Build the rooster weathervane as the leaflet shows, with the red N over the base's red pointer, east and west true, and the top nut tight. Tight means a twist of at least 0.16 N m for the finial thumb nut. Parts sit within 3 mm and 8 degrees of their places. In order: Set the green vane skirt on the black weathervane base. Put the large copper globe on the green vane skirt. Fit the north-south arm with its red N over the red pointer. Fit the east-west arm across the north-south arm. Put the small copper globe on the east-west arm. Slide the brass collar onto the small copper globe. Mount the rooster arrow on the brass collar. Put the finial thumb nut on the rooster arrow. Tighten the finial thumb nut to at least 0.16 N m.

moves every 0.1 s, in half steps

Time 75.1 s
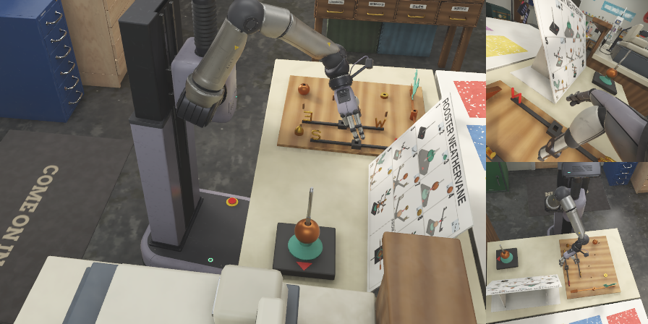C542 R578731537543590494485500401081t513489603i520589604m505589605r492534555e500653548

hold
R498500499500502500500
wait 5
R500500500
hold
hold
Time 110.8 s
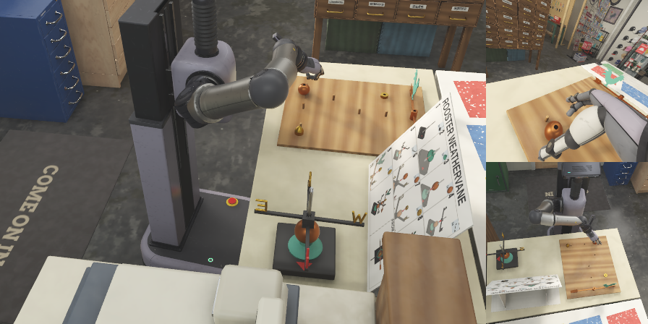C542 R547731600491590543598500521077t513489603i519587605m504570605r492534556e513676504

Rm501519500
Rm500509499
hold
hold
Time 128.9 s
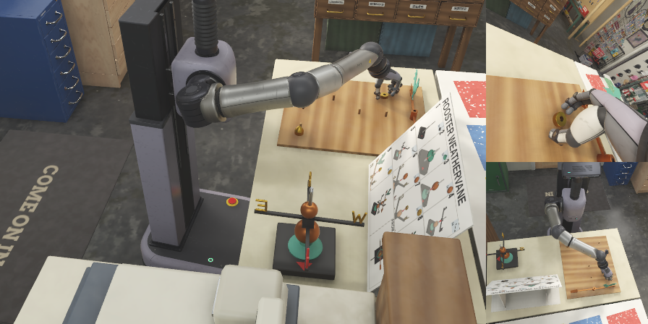C542 R610745595500600500590500543038t513514605i520565605m505565605r492534556e535697533

Rt500505500m500496500
Rt500505500i500496500
Rt500505500i500496500m500496500
Rt500504500i500496500m500496500
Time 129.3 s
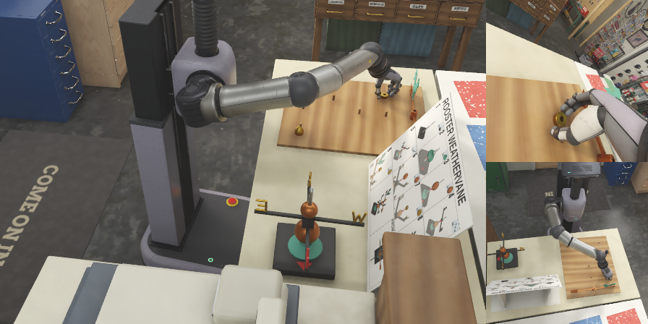C542 R610745595500600500590500543030t513518605i520561605m505561605r492534556e535697533

Rt500504500i500496500m500496500
Rt500505500i500496500m500496500
Rt500505500i500496500m500496500
Rt500505500i500496500m500496500
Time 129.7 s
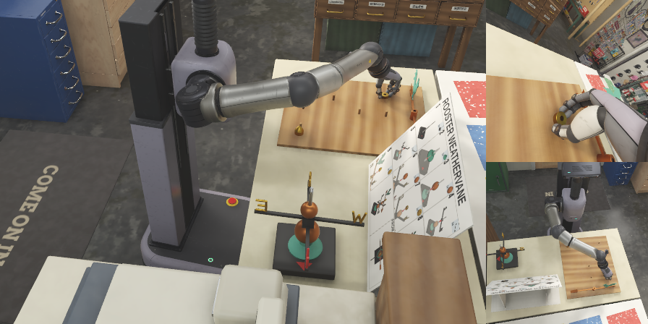C542 R610745595500600500590500543020t513523605i520556605m505556605r492534556e535697533

Rt500500499i500499500m500496500
Rt500504499m500499500
Rt500509498i499497499m500498499r500500498
Rm500499499
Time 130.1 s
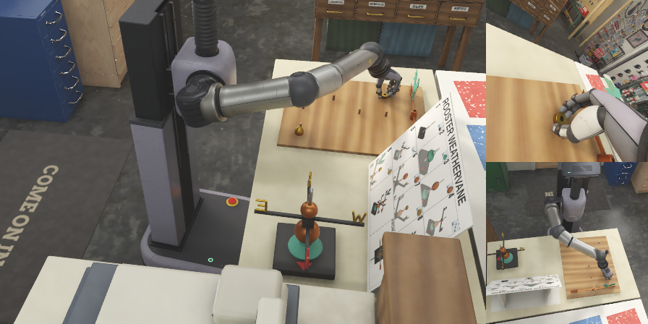C542 R610745595500600500590500543019t513523605i520555605m505554605r492534556e535697533

Rm500497499r500500497
Rt501507498i500496499
Rr500500498
Rr500500498
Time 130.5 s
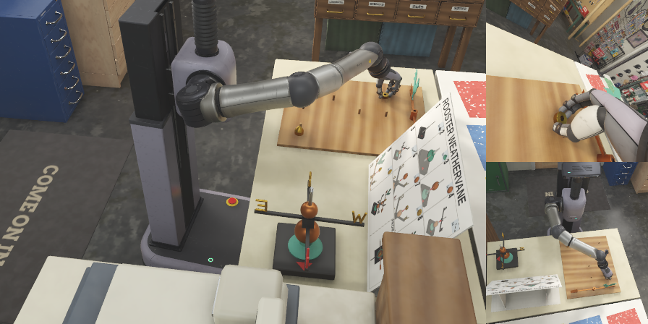C542 R610745595500600500590500543017t513525604i520555605m505555605r492534552e535697533

hold
Rr500500498
R497490501
R497472501
R497452501r500501498
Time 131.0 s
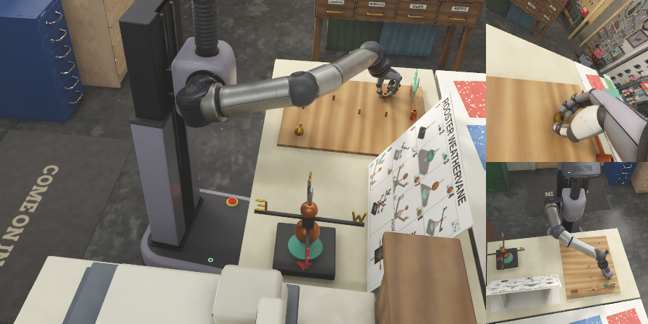C542 R610744595500600500590500543017t513525604i520555605m505555605r492534550e535696533

R497436498500502500500
R490426486500506500500
R484418467500512500500e482460473
R473410448500518500500e472452455
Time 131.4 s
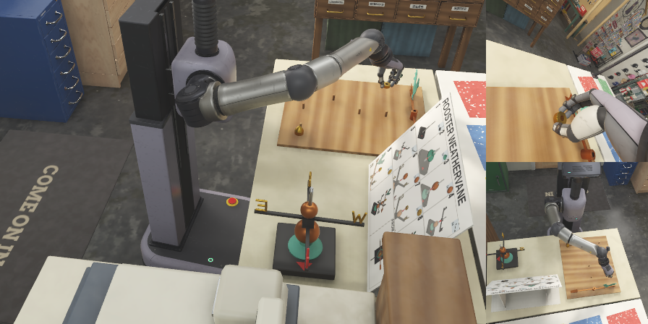C542 R609732593500600500592500540017t513525604i520555605m505555605r492535548e533690532

R463404429500522500500e464446442
R457398420500526500500e456440439
R455396417500528500500e451442440
R456394415500530500500e449444446
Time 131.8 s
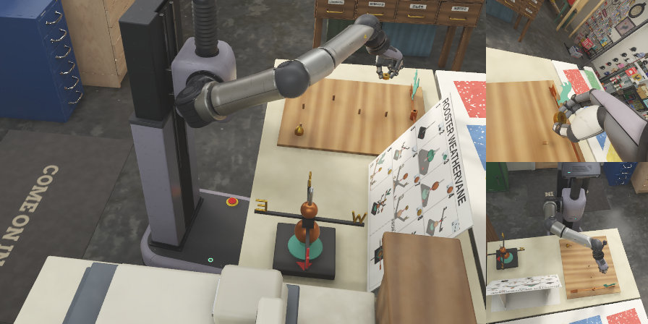C542 R603718583500600500596500529017t513525604i520555605m505555605r492535548e526681522

R456396415499530502500e448450453
R454398414499528502500e447454457
R452404410499528502500e444458458
R449414403499530502500e442466454
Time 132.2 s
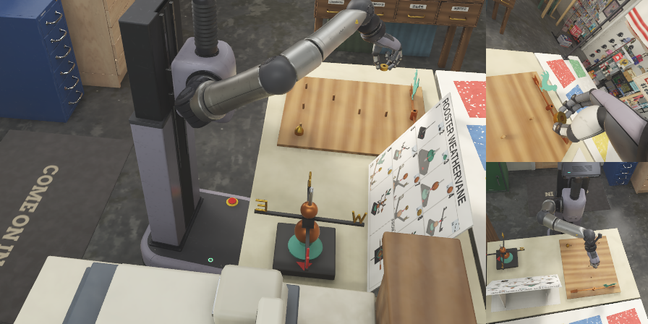C542 R595699566500600500599500510017t513525604i520555605m505555605r492535548e517673514

R445428395499532502500e438474446
R441446388500532500500m500496498r500501500e434484436
R438464381500530500500e432494430
R437480378500530500500e428504428
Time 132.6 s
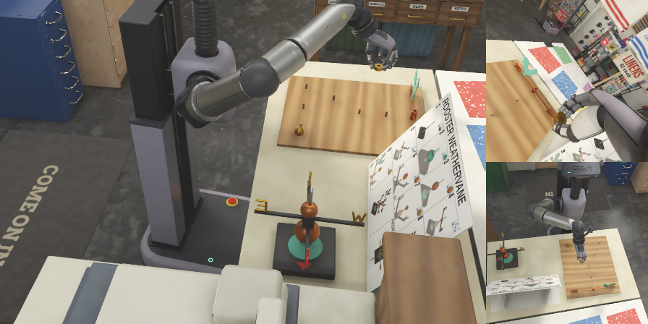C542 R587690550500600501600500494017t513525604i520555605m505555605r492535548e506670503

R437492375499528502500e428512428
R437498375499528502500e428518432
R437502375499528502500e428524435
R436502377499530502500e429528440
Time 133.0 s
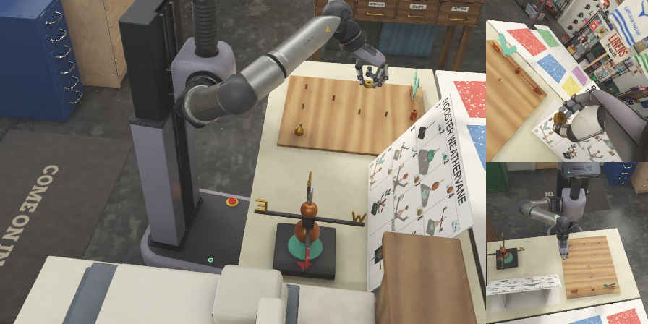C542 R575689526500600501597500476017t513525604i520555605m505555605r492536548e494672491

R436502377499530502500e430532446
R437500378499530502500e431534451
R437500378500528500500e435538456
R438500377497528501500
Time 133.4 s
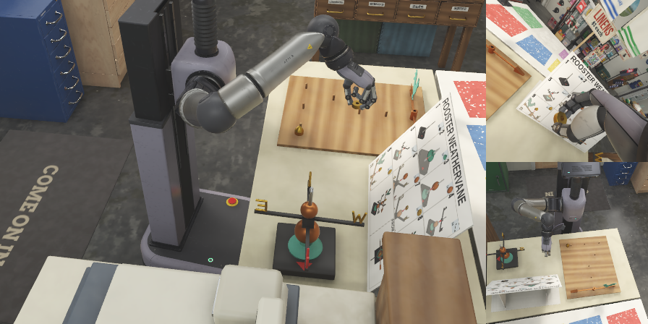C542 R565689505500600501591500460017t513525604i520555605m505555605r492536548e482678483

R437500375497528501500
R437502375499530502500
R436500377500530500500
R437502378500528500500
